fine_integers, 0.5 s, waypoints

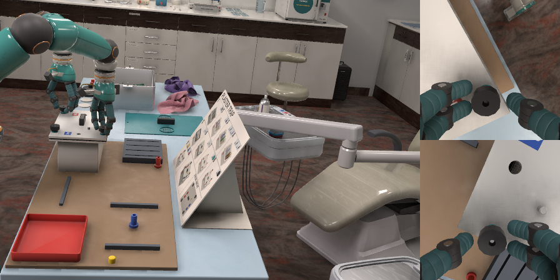R 474 48 153, 0 0 -100, -47 88 0, 33, tips 0 -25 145, 12 25 146, -12 25 147. L 328 222 153, -1 0 -100, -86 52 1, 33, tips 0 25 145, 12 -25 146, -12 -25 147. Base. Camera 571 -1431 720, 14 92 -37, 99 -11 10
47397,4763,15347,-7645,30455,-19,3303,0,-2514,14525,1151,2524,14618,-1152,2473,14676,32796,22160,15299,15418,-27328,-97,3325,0,2500,14492,1152,-2528,14647,-1151,-2542,14697,0,0,0

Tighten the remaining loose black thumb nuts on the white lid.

47554,4911,15328,-22255,22191,-8,3349,0,-2527,14522,1151,2520,14611,-1151,2507,14670,32823,21956,15339,27312,-15531,-97,3318,0,2488,14487,1152,-2476,14646,-1151,-2520,14706,-1,-1,0
